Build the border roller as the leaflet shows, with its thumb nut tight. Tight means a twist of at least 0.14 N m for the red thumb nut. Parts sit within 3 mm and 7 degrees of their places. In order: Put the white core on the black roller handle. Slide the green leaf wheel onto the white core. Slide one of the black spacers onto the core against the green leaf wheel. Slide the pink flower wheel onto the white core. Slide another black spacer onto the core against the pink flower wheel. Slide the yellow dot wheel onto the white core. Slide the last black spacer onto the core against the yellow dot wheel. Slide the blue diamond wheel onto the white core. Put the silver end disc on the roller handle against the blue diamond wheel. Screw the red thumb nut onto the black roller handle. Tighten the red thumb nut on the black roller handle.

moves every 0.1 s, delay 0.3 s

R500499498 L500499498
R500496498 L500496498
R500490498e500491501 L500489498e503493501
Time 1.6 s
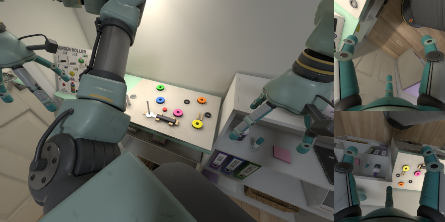C547 R559566298500600500427500569142t500418647i571541647m429541647e609525251 L412556321500600500573500432142t500582647i571459647m429459647e473511350

R500480498e500482501 L500480498e503483501
R500471498e500473501 L500471498e503474500
R500466498e499468500 L500466498e503470499
R500466498e499468500 L500466498e503470499
R500468499e499470500 L500467499e503472500
R500471499e500473501 L500471499e503474501
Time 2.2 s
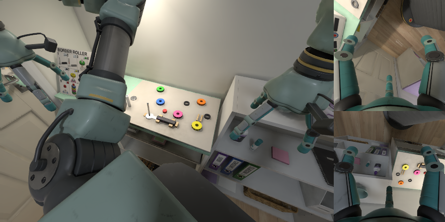C547 R559565297500600500427500569142t500418647i571541647m429541647e609523251 L412556320500600500573500432142t500582647i571459647m429459647e473509349

R500477499e501478502 L500477499e502479504
Re501486502
hold
hold
hold
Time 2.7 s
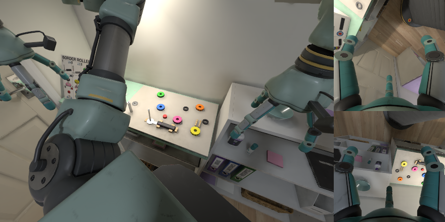C547 R559565298500600500427500569142t500418647i571541647m429541647e609524251 L412556321500600500573500432142t500582647i571459647m429459647e473510350

hold
hold
B501503503
B503512510
B505524519
B506535528
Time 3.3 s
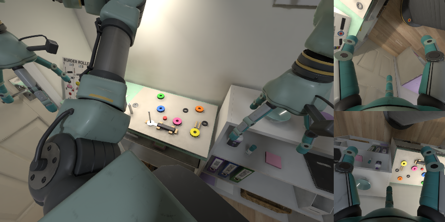C547 R559566298500600500427500569142t500418647i571541647m429541647e609525252 L412557321500600500573500432142t500582647i571459647m429459647e472511350

B508544535
B509551541
B510554544
B510554544
B509552542
